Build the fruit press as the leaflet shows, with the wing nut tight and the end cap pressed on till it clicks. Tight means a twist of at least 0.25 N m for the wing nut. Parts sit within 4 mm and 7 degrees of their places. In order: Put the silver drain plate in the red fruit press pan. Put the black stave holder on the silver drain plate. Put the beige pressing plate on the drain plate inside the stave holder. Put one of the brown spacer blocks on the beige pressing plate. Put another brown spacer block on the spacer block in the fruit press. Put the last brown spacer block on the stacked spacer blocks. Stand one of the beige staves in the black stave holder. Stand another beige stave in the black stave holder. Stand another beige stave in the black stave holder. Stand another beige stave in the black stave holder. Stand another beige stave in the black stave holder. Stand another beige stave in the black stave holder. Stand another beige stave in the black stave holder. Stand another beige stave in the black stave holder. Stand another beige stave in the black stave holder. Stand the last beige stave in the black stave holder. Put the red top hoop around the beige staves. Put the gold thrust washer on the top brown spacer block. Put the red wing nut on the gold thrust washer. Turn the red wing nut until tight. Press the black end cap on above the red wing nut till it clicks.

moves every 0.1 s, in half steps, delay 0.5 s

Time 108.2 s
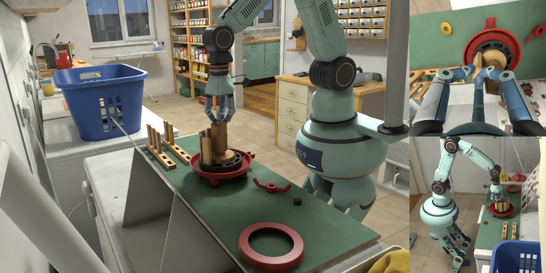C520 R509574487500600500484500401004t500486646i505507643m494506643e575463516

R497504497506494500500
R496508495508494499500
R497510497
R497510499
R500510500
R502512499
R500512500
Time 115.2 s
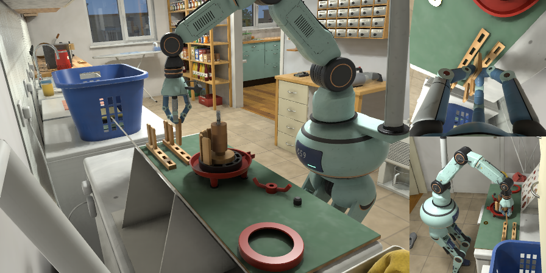C520 R476577508499600500416499446005t500487646i505507643m494508642e550477520

R604478457499486496500
R567500457
R524518456
R483524457
R469528465t500520488i483486486m516487487
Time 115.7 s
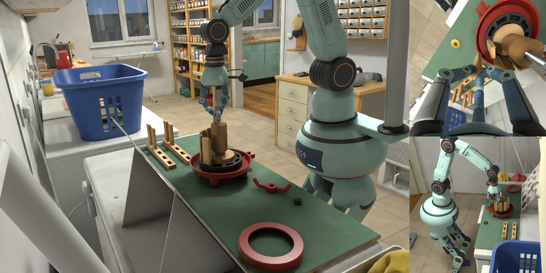C520 R509568496499600501426499433005t500487646i505507643m494508642e577461520

R476534477t500516491i488489491m511489492
R489528489
hold
R499502498
R500500500
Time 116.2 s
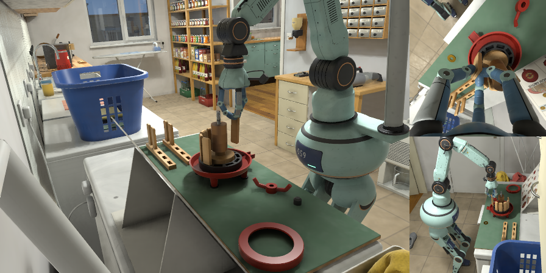C520 R518570485500600500429500430005t500487646i505507643m494508642e584459519

hold
hold
hold
hold
R500500500504498499500
R498502501506496493500
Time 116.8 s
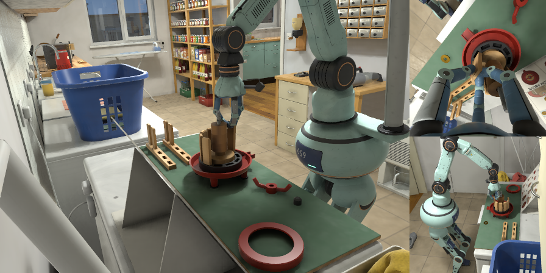C520 R516575482500600500429500430005t500487646i505508643m494508643e578462516

R496504501506496493500
R498508501
R502510499501500497500
R503510501
R500512500
R500512500
R500512500
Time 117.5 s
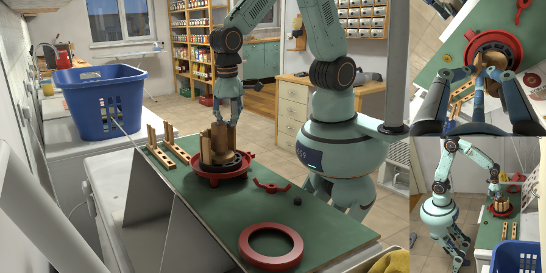C520 R516575483503600503430505428005t500487646i505508643m494508643e576463515

R500512500
R500510500
R500506500
hold
hold
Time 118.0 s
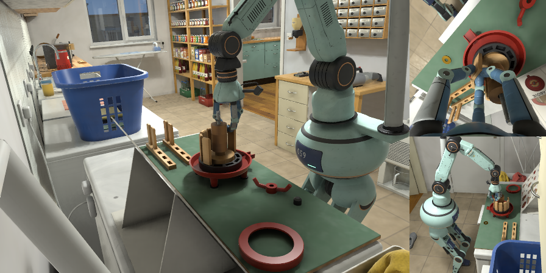C520 R516578483504600504431506428005t500487646i505508643m494508643e574464514

Rt500513493i490491492m509491493
Rt500505498i496496498m504497498
Rt500499500i501500500m499500500
Rt500497500i503502500m497502500
Rt500496499i504502500m496502500
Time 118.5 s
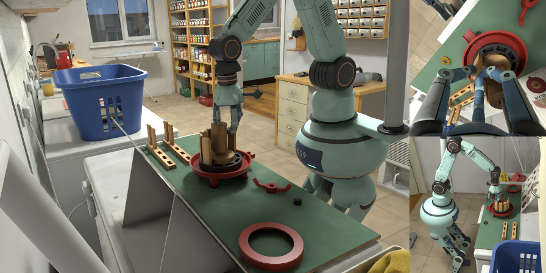C520 R516581483504600504431506428005t500487646i505508643m494508643e573464513

Rt500494499i508503501m493502501
Rt500494500i509502502m492502503
Rt500496501i508501503m493501503
R500496500m495501502
R499474503i503500501m497500501
R496446506m498500501
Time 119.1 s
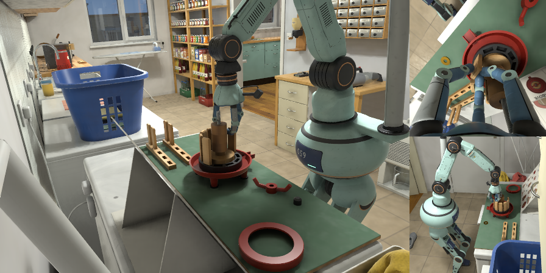C520 R516581483505600504431506428011t500483646i508509643m491509643e573464513

R477428524499504503500
R452426547499510503500
R429462571500514500500i501500500
R413504586500516500500
R410528589499518503500
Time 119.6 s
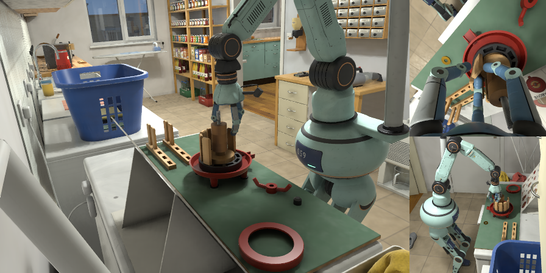C520 R516578483504600504431506428026t500478647i518511647m483511646e574463514

R410532589500518504500
R408534590500518504500
R406536589500518504500
R409536585500518504500
R413536584501518504500
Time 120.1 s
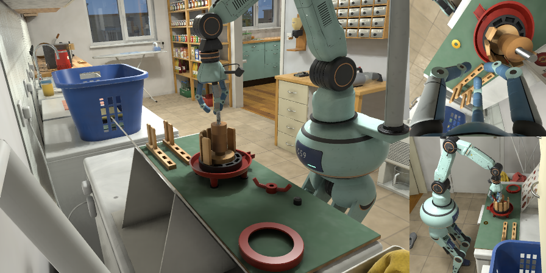C520 R502566497504600502424504435028t500478647i519511646m481511647e573463519

R421532578501514504500
R435530564501508504500
R455534544
R477536518
R493524503
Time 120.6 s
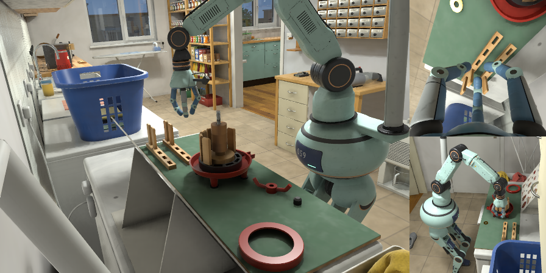C520 R477575521502600500414501449028t500478647i519511646m481511647e554474525

R498508501
hold
hold
hold
R497514499
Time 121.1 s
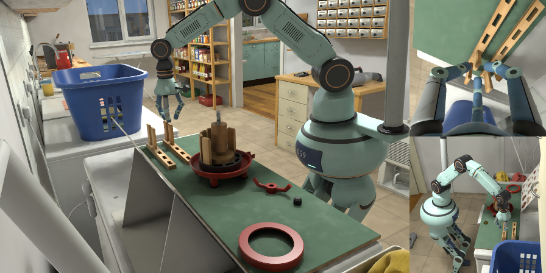C520 R462584536500600500410500456028t500478647i519511646m481511647e541485531

R496526500
R494530502497498499500
R496524501
R499514503500500500500
hold
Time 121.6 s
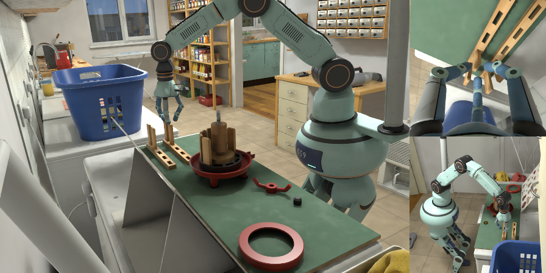C520 R461585536500600500410500456028t500478647i519511646m481511647e541486531

hold
hold
Rt500506500i496498500m505497500
hold
Rt500506500i496498500m505497500
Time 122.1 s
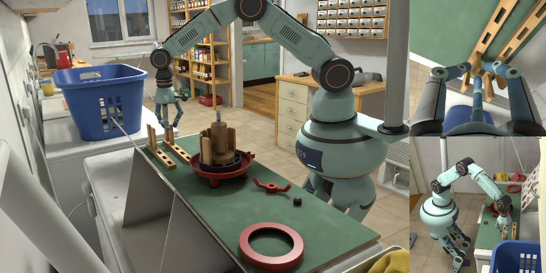C520 R460591536500600500411500455028t500478647i519511646m481511647e538489531

Rt500506500i496498500m505497500
Rt500506500i496498500m505497500
Rt500501499i496497500m501499499
R501484497t500509495i490493494m512492493
R503456497t500518489i480487486m522486484
R521442483500502500500t500526484i475484479m528482477
